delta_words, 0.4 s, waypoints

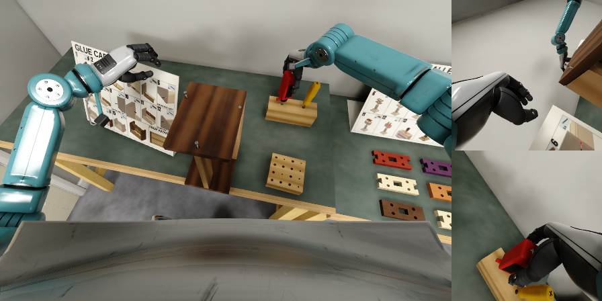R 224 487 534, 0 100 -1, -11 1 99, 77, tips 15 1 124, 21 93 125, 5 92 125. L -196 359 439, 42 65 63, -62 72 -32, 21, tips 15 -29 124, 21 -64 126, 4 -65 125. Base. Head 0 62. Camera 1479, 0 88 47, 100 0 0

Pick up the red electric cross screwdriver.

R right 1 down 10 near 1 ccw 6 close 8t501507500i500495500m500498500 L right 0 open 1t500501500i500500500m500500500 B500500500
